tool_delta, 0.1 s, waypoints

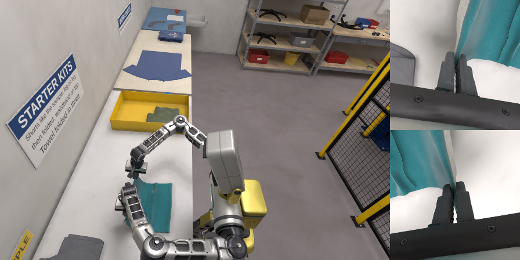R -230 1079 714, -15 99 1, -99 -15 -2, 6. L -227 1079 494, -15 99 0, 99 15 2, 4. Base. Camera 2010, 7 68 73, 99 -11 0

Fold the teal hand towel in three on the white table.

R501467485500500500501 L499533485498500500496 B500500500
